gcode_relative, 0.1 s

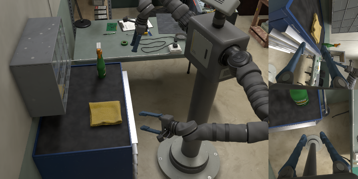R 408 -241 273, 25 -7 -97, -27 -96 0, 52. L 556 234 164, 51 -79 -34, -8 -43 90, 60. Camera 912 978 1116, -28 -69 -67, -92 38 0

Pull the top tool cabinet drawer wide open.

T2 G91 G1 X0.2 Y-0.4 Z-12.8 A-3.8 B0.6 C1.0 S59.7
